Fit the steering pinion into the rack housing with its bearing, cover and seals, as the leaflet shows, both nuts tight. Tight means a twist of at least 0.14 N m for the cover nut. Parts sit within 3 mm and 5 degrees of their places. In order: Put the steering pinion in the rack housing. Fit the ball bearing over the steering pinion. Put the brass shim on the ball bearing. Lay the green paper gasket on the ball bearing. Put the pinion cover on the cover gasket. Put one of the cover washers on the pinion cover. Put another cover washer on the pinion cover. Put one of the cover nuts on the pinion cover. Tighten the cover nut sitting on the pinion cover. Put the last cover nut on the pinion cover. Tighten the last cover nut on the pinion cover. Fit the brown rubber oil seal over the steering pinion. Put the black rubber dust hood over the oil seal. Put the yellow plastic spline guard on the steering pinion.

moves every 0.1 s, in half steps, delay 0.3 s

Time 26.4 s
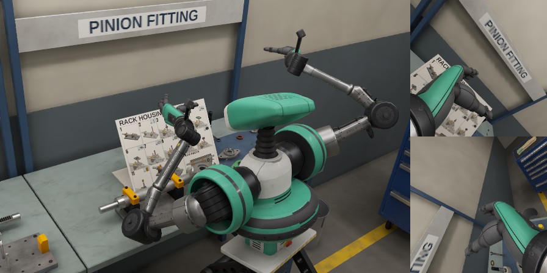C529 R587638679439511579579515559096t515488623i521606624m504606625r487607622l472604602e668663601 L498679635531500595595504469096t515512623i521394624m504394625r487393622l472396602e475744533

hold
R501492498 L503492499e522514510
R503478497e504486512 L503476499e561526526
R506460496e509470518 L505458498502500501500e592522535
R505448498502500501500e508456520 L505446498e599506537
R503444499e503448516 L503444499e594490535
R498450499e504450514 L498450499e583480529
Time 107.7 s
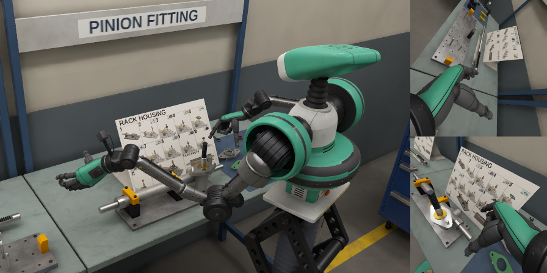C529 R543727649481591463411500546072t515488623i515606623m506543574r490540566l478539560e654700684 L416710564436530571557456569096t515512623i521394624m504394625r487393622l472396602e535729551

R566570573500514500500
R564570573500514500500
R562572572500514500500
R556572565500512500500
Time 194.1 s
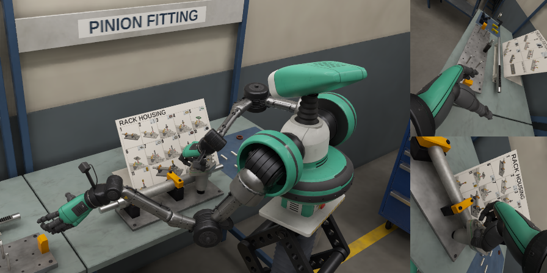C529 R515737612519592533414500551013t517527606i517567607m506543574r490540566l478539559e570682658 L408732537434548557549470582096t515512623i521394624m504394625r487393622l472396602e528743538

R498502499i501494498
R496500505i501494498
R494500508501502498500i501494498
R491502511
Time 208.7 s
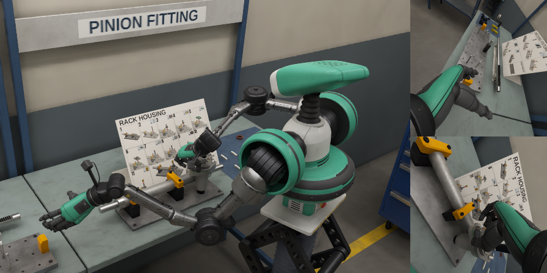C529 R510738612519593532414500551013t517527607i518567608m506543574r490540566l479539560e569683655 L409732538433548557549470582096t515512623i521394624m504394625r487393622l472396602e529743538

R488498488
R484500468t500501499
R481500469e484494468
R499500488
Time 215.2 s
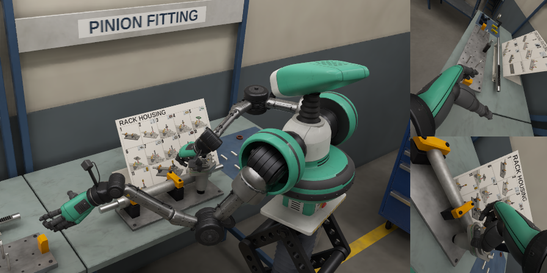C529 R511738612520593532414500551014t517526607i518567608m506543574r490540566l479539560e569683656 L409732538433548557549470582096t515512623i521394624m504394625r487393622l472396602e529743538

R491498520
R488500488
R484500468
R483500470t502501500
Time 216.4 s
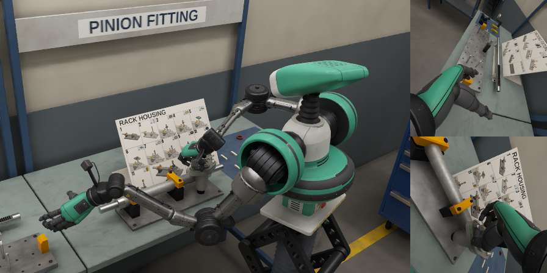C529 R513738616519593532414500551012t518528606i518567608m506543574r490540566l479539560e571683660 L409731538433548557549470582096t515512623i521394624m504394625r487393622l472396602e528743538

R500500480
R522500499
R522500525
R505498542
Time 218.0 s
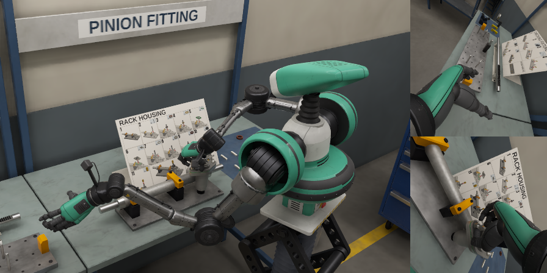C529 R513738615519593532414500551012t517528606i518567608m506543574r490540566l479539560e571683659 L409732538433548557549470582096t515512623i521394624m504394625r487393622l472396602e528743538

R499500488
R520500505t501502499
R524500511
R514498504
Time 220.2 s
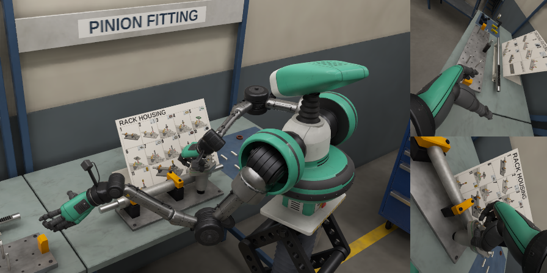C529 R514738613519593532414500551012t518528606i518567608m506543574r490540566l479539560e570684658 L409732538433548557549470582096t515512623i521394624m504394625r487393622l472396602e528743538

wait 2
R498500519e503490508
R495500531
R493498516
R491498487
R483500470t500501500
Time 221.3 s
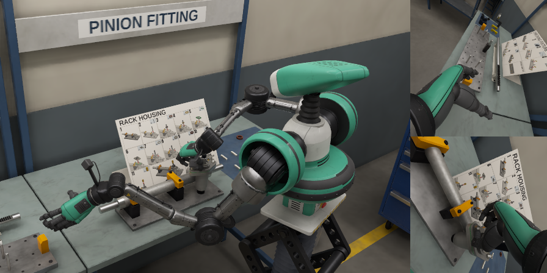C529 R511738613519593532414500551014t516526607i518567608m506543574r490540566l479539560e570683657 L409731538433548557549470582096t515512623i521394624m504394625r487393622l472396602e528743538

R505500542
R492498523
R488500488t499500500
R484500468
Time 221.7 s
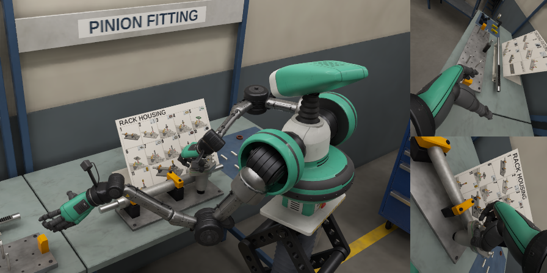C529 R513738613519593532414500551012t518528606i518567608m506543574r490540566l479539560e570683658 L409732538433548557549470582096t515512623i521394624m504394625r487393622l472396602e528743538

R481500469
R499500482t502502499
R522500499t502502499
R523500526t501501499e513492525
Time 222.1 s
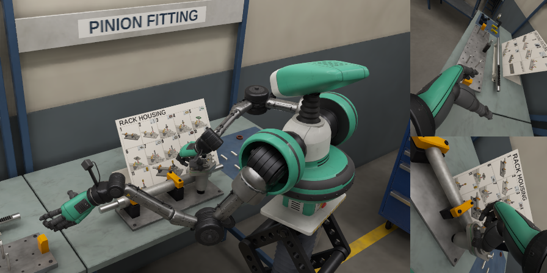C529 R511738613519593532414500551013t516526607i518567608m506543574r490540566l479539560e570683657 L409731538433548557549470582096t515512623i521394624m504394625r487393622l472396602e528743538

R505500542
R493498521
R488500488
R482500468
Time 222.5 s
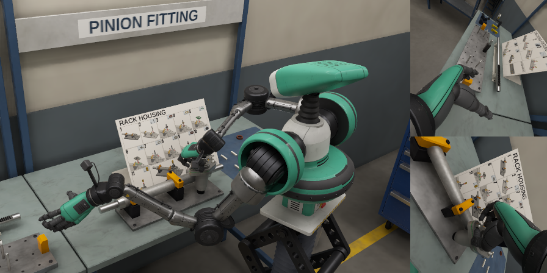C529 R513738615519593532414500551012t518528606i518567608m506543574r490540566l479539560e570683658 L409731538433548557549470582096t515512623i521394624m504394625r487393622l472396602e528743538

R481500469t502500500
R499500482t502501500
R522500499
R522500525
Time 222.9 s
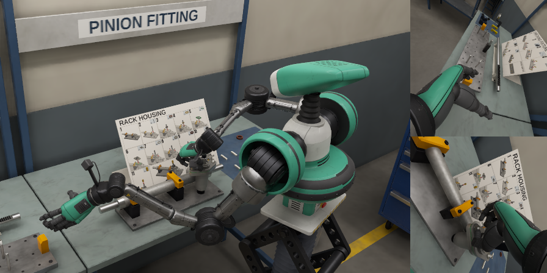C529 R511738613519593532414501551013t516527607i518567608m506543574r490540566l479539560e570683657 L409731538433548557549470582096t515512623i521394624m504394625r487393622l472396602e528743538

R505500542
R492498523
R488500488
R484500468
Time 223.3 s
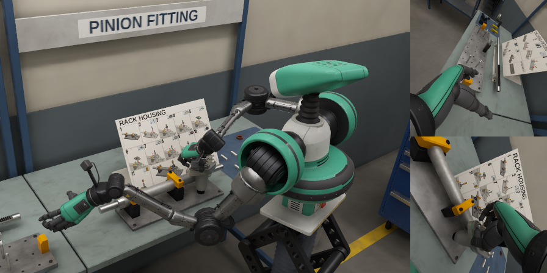C529 R513738615519593532414500551012t518528607i518567608m506543574r490540566l479539560e570683658 L409732538433548557549470582096t515512623i521394624m504394625r487393622l472396602e528743538

R482500468
R500500480t503502499
R522500499e503494508
R521500527
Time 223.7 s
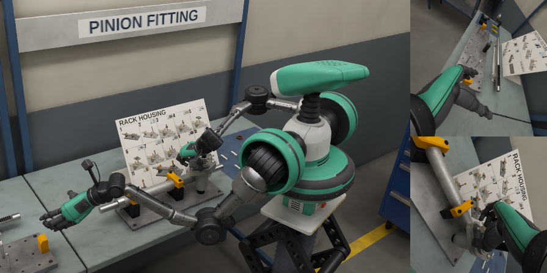C529 R512738614519593532414501551014t515526607i518567608m506543574r490540566l479539560e570684657 L409731538433548557549470582096t515512623i521394624m504394625r487393622l472396602e528743538

R505498542t499500500
R493498521
R488500488
R484500468
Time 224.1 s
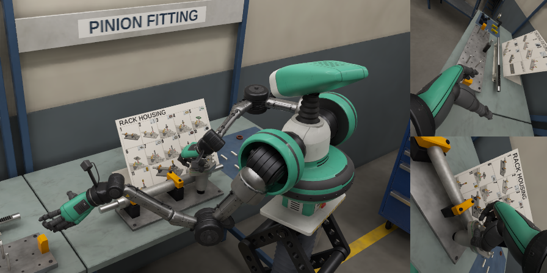C529 R513738615519593532414500551012t518528606i518567608m506543574r490540566l479539560e570683658 L409732538433548557549470582096t515512623i521394624m504394625r487393622l472396602e528743538

R481500469t503500499
R498500486t505501499
R518500504t503501499
R524500511t501501500
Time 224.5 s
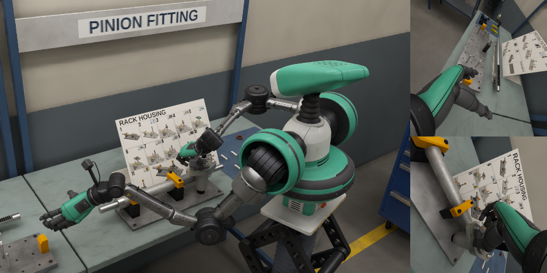C529 R511738613519593532414501551013t515526607i518567608m506543574r490540566l479539560e570683658 L409731538433548557549470582096t515512623i521394624m504394625r487393622l472396602e528743538

Rt499500500
Rt499500500
hold
hold
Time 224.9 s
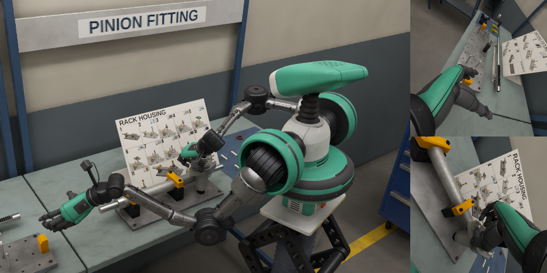C529 R513738613519593532414500551012t518528606i518567608m506543574r490540566l479539560e570683658 L409732538433548557549470582096t515512623i521394624m504394625r487393622l472396602e528743538

hold
hold
hold
hold
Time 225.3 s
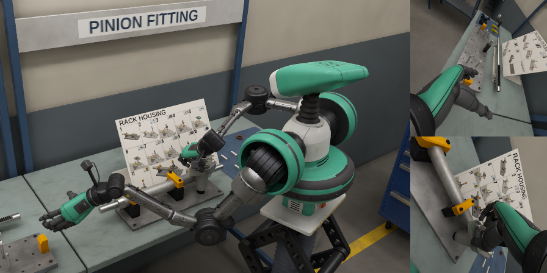C529 R513738613519593532414500551012t518528606i518567608m506543574r490540566l479539560e570683658 L409732538433548557549470582096t515512623i521394624m504394625r487393622l472396602e528743538

hold
R499498497503516499500t500501500i500498500
R500496496507530499500t500506498i500494498m500500498r500500498l500500498
R500502496510538498500t500502499i500498499m500501500r500500499l501500500e478504451
R499506497510536498500t501507498i501494498m500500498r500500498l500500498
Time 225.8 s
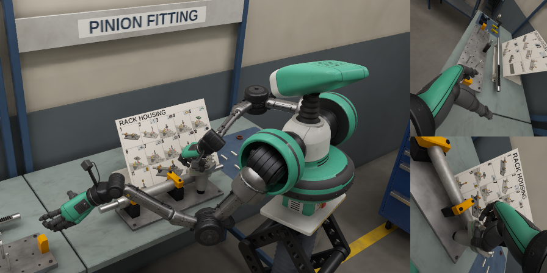C529 R514738613519593532414500551012t518528606i518567608m506543574r490540566l479539560e570683658 L409732538433548557549470582096t515512623i521394624m504394625r487393622l472396602e528743538

R500506500505524498500t500498501i500502501m500500501r500500501l500500501e490498474
hold
hold
Ri499503502
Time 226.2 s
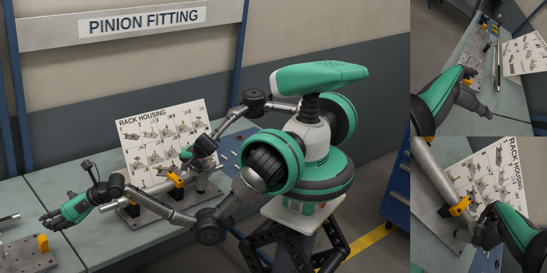C529 R514738613528591532428498569007t518531605i518563607m506544573r490540565l479539559e566684650 L409732538433548557549470582096t515512623i521394624m504394625r487393622l472396602e528743538

Ri499503502
hold
Ri499503502
R500500500500498500500
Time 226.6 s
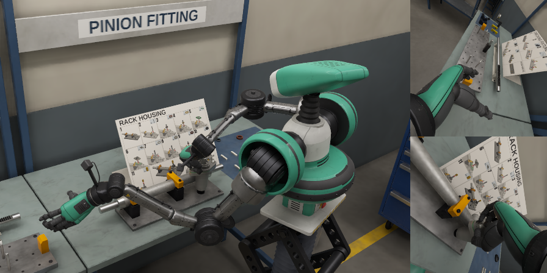C529 R514738613530590531431498572009t518530606i518563606m506543574r490540566l479539559e566684649 L409731538433548557549470582096t515512623i521394624m504394625r487393622l472396602e528743538

R500496500i499503502
R500494500500498500500i499503502
R499496502500498500500
Ri500499499
Ri500498499
hold
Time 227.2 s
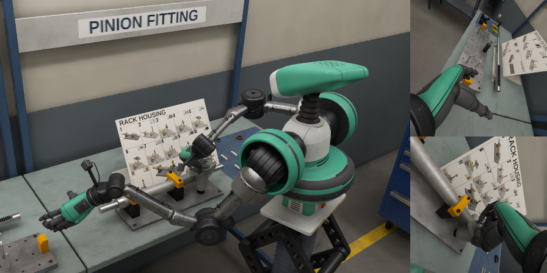C529 R514738612529590531430498571011t518529606i517567609m506543574r490540566l479539560e566684649 L409732538433548557549470582096t515512623i521394624m504394625r487393622l472396602e528743538

Rt500502500i501497499
Rt500504500i501494499
hold
Rt500503500i500495500
Rt500502500i500496500
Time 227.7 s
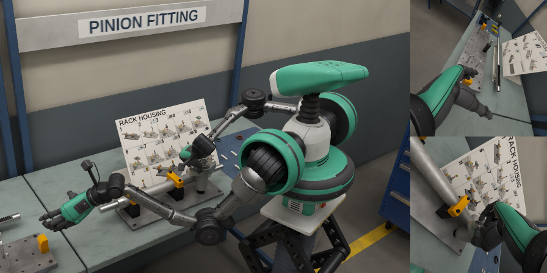C529 R514738613529590532430498571010t518529606i517565608m506543574r490540566l479539560e566683649 L409731538433548557549470582096t515512623i521394624m504394625r487393622l472396602e528743538

Rt500502500i500500501
Rt500502500i500501500
Rt500503500
Rt500501500
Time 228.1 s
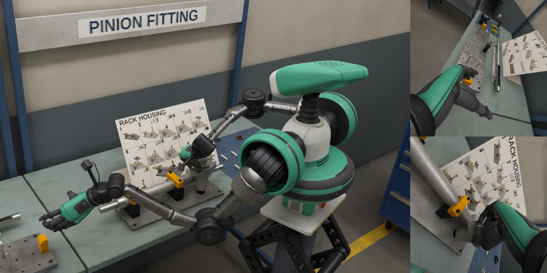C529 R514738613529590532430498571004t518533606i518560608m506543574r490540566l479539560e566683649 L409732538433548557549470582096t515512623i521394624m504394625r487393622l472396602e528743538

Rt501506496i502491496m500500499r500500499l500500499
Rt500503497i501494497m500500498r500500498l500500498
Rt500501498i500495498m500500497r500500497
Rt500503498
Ri501495498l501501499
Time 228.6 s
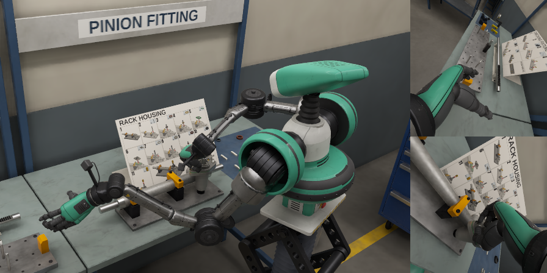C529 R514738612529590532430498571001t518536606i518561608m506543574r490540566l479539560e566683649 L409731538433548557549470582096t515512623i521394624m504394625r487393622l472396602e528743538

Rt501505498i501494498m500500499r500501499
Rt500506498m500500499l500501499
R501500498500508500500i501493497l500500499e497492492
R503500499500522500500t500507497i501492496m500500499r500500499e493478481
R504500502500532500500t501508496e492470474
R505500502500536500500i502490495e490470469
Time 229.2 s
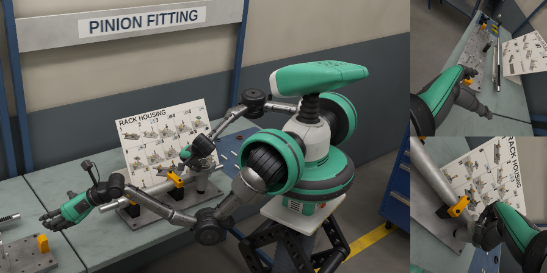C529 R514738613529590532430498571001t518535606i518559608m506543571r490541563l479540557e566683649 L409732538433548557549470582096t515512623i521394624m504394625r487393622l472396602e528743538

R506500501500538500500t502509496m500500499l500500499e494470471
R506500501500538500500e494478471
R506500501500530500500t502510495i502489494r499500499e494486475
hold
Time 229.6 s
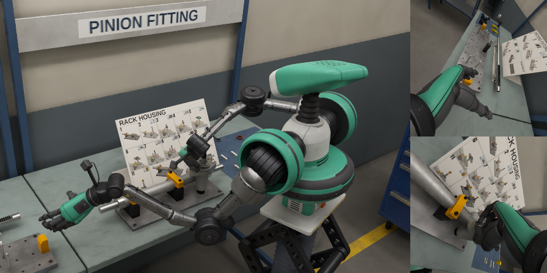C529 R514738613534590525444498583001t517535606i518559608m506543570r490541562l479540556e564678644 L409732538433548557549470582096t515512623i521394624m504394625r487393622l472396602e528742538

Rt502511494i502488493m500500499
hold
Rt502513493i502487492r500501499l501500499
R507500499500502500500
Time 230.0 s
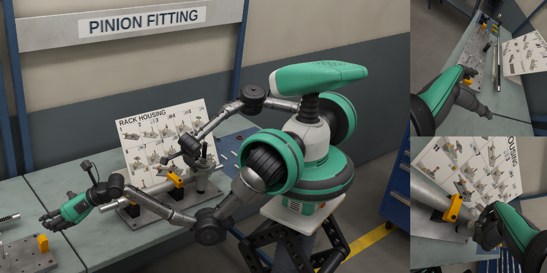C529 R514738612538591518462498592001t517535606i519559608m506543569r490541561l478540555e563675640 L409732538433548557548470582096t515512623i521394624m504394625r487393622l472396602e528743538

R507500499500514500500t502514493i503485492e497494488
R507500499500526500500e497488479
R507500499500522500500t502515492i503484491m500501499r500500499
hold
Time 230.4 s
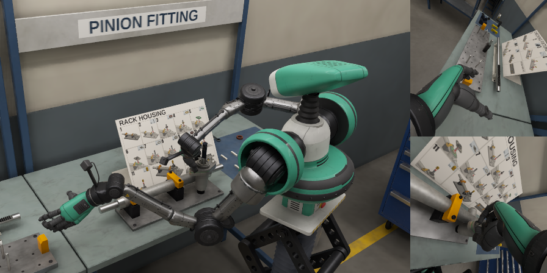C529 R514738612538591518462498592001t518535606i518559608m506543568r490541560l479540555e563675640 L409732538433548557549470582096t515512623i521394624m504394625r487393622l472396602e528743538

Rt502516491i503483490l500501499
Rt502516490i503483489m500500499
hold
Rt501509496i501490495
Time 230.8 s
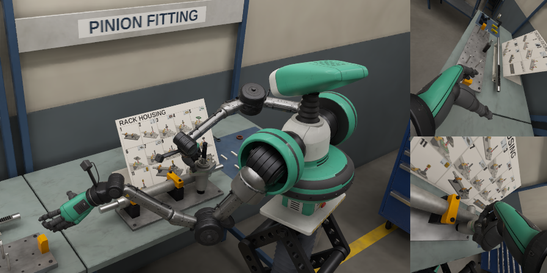C529 R514737612540591513474498596001t518536606i519559608m506544567r490541560l479540554e563674637 L409732538433548557549470582096t515512623i521394624m504394625r487393622l472396602e528743538

Rt501500500i501499500m500500501l500499500
Rt501499500i501501500m500500501
Rt500498500i501502500
Rt500497501i501502500
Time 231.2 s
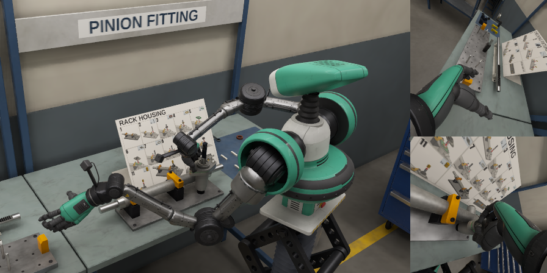C529 R514737612540591513474498597001t518536606i518559608m506544566r490541559l478541553e563674637 L409732538433548557549470582096t515512623i521394624m504394625r487393622l472396602e528743538

Rt500496500i501503500
Rt499495500i499505499m500500503r500500502l501500502
Ri498504499m500499505l500500503
Ri498502499m500499505l500500503
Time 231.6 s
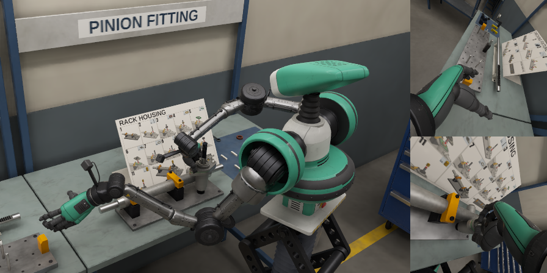C529 R515738612540591513474498597004t519534606i520561609m506544567r490541559l478540554e563674637 L409731538433548557549470582096t515512623i521394624m504394625r487393622l472396602e528743538

Rm500500504r500500502l500500503
Ri499499500r500500502
Rr500500502
Rm500500501r500500502l501500501
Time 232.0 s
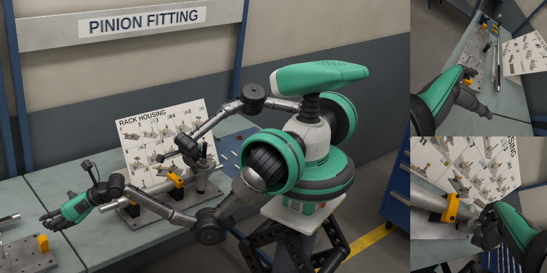C529 R515738612540591513474498596010t518529606i518566608m506543572r490541561l478540556e563674637 L409732538433548557549470582096t515512623i521394624m504394625r487393622l472396602e528743538

Rr500500502
Rl500500501
R500500500500498500500r500499501l500499501
R501500498501484498500r500499501
R501500498501470498500e503502517
R501498498500462500500e505510528
R500500500499462502500e507514534
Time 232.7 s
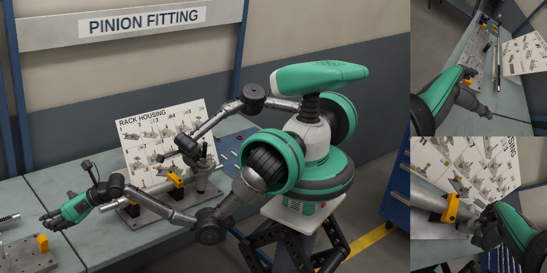C529 R515738612540591513473498596010t518529606i517565608m506543574r490541565l478540559e563674637 L409732538433548557549470582096t515512623i521394624m504394625r487393622l472396602e528743538

R500500500500462500500e507512532
R500500500500462500500e509510533
R500500500500460500500e510514535
R500498500500460500500e509516533
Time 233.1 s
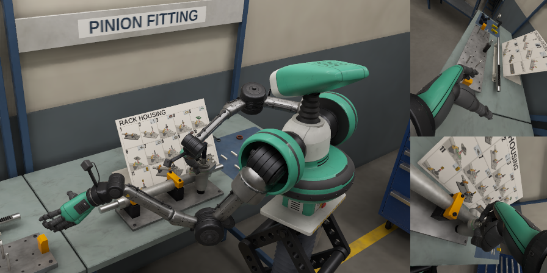C529 R514738612536590522452498588010t518529606i517565608m506543574r490540566l478539560e564675642 L409732538433548557549470582096t515512623i521394624m504394625r487393622l472396602e528743538

R502500501500460500500e512520536
R500500500499462502500e514520537
R500500500499462502500e515520535
R500500500500462500500e514520533
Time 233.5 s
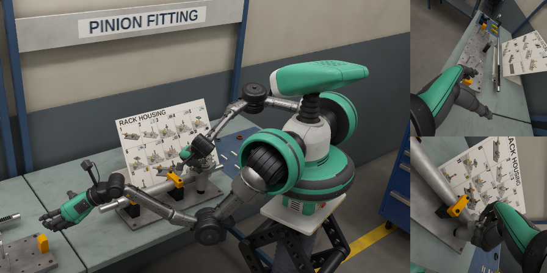C529 R514738612529590532430498571010t518529606i517565608m506543574r490540566l478539560e565678648 L409731538433548557549470582096t515512623i521394624m504394625r487393622l472396602e528743538

R500498500500462500500e517520536
R500500500500460500500
R500500500500460500500
R502500501500464500500
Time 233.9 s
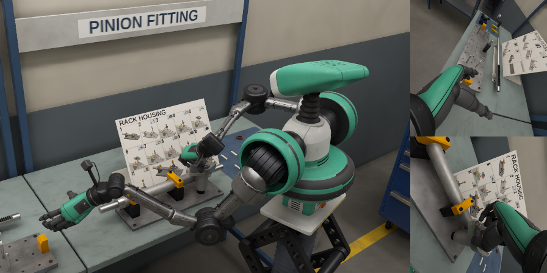C529 R514738613519590538413498549010t518529606i517565608m506543574r490540566l478539560e568681655 L409732538433548557549470582096t515512623i521394624m504394625r487393622l472396602e528743538

R502498501500478500500
hold
R501500498500498500500
hold
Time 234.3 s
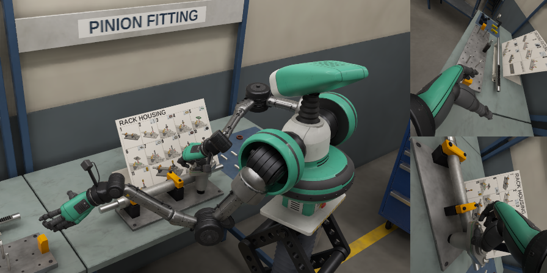C529 R513738613510590542404498527010t518529606i517565608m506543574r490540566l478539560e572682662 L409731538433548557549470582096t515512623i521394624m504394625r487393622l472396602e528743538

R500500500
hold
hold
R501500498498498499500
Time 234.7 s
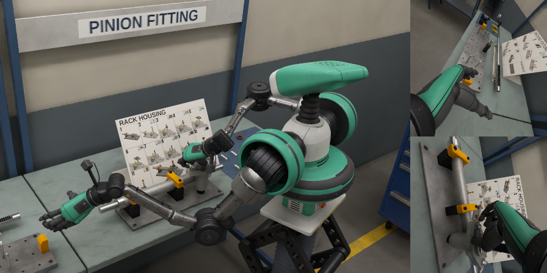C529 R513738613507590543402498520010t518529606i517565608m506543574r490540566l478539560e573682663 L409732538433548557549470582096t515512623i521394624m504394625r487393622l472396602e528743538

R499500497498494499500
hold
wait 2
Rt500505500i501495500
hold
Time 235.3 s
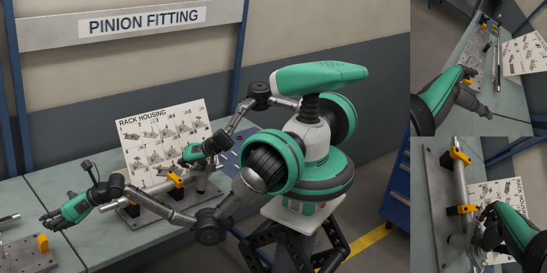C529 R513738612506591542402498518010t518529606i517565608m506543574r490540566l478539560e573682663 L409732538433548557549470582096t515512623i521394624m504394625r487393622l472396602e528743538

Ri501495500
Ri500495500
Rt499496500i500495500
Ri500495500
Rt500498500i500499500
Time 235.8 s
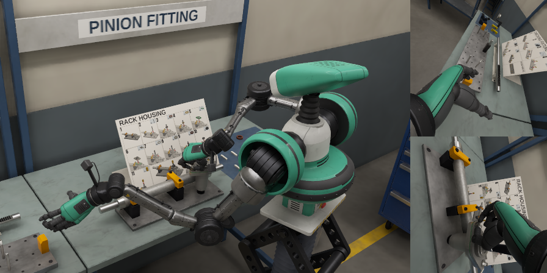C529 R513738612506590542402498518004t518533606i518561608m506543574r490540566l478539560e573682663 L409732538433548557549470582096t515512623i521394624m504394625r487393622l472396602e528743538

Rt501511495i502491494m500500498r500500499l501501499
R503500499t503522489i504483487m500500497r500500497l501500497
Rt504526484i506477481m500500497l501500497
Rm500500497r500500497l501500497
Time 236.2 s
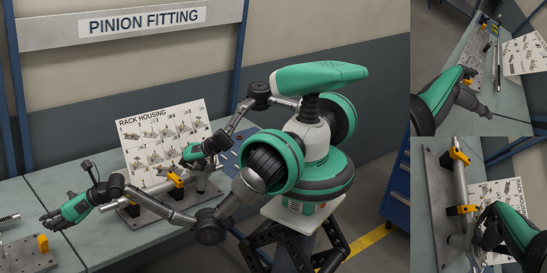C529 R513738612506590542402498518005t517530606i518557608m506543574r490540566l478539560e573682663 L409732538433548557549470582096t515512623i521394624m504394625r487393622l472396602e528743538

Rt504526482i506475479m500500497r500500497l501500497
Rm500500497
Rm500500497r500500497l500500498
Rm500500497r500501497l500500498
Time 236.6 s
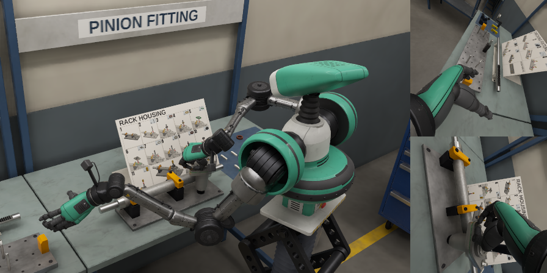C529 R513738612506591542402498518001t518534606i518557609m506544571r490540563l479539557e573682663 L409732538433548557549470582096t515512623i521394624m504394625r487393622l472396602e528743538

hold
Ri506474478m500500497r500501498l500501498
R500502500500502500500
R499502502502514501500
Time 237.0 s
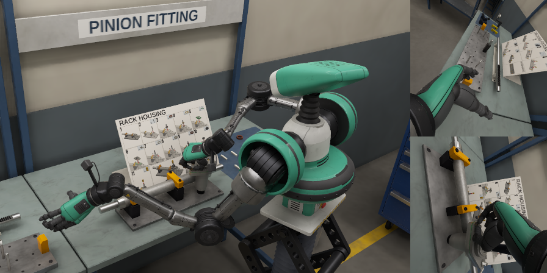C529 R513737612506591542402498518001t518535606i519558609m507544566r490541558l479539553e573682663 L409731538433548557549470582096t515512623i521394624m504394625r487393622l472396602e528743538

R501502503502526501500m500501498r499501499l500501499e489518480
R500502504500534500500
R502502505500538500500
R502502505500538500500r500501499l500501499
R504500506500536500500
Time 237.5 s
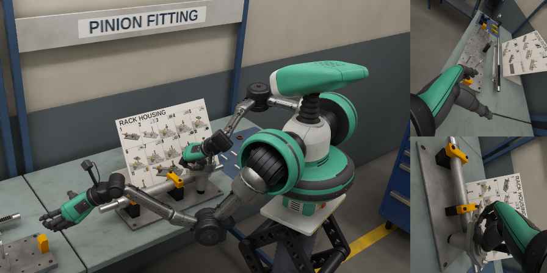C529 R513737612509590542403498526001t517535607i519558609m507544564r490541557l479540552e572683661 L409731538433548557549470582096t515512623i521394624m504394625r487393622l472396602e528743538

R505500504500524500500
hold
hold
R506500505500514500500
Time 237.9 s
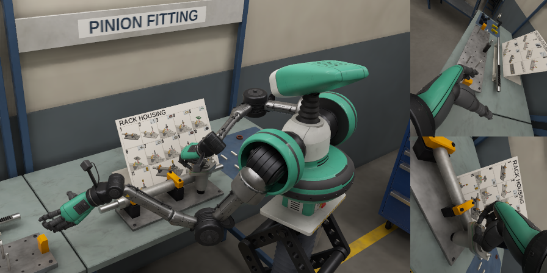C529 R513737612519590538413498549001t517535607i519558609m507545563r490542556l478542551e569686656 L409732538433548557548470582096t515512623i521394624m504394625r487393622l472396602e528743538

R506500505500526500500
R506500505502524501500
hold
Rt506526480i506475480r500501500
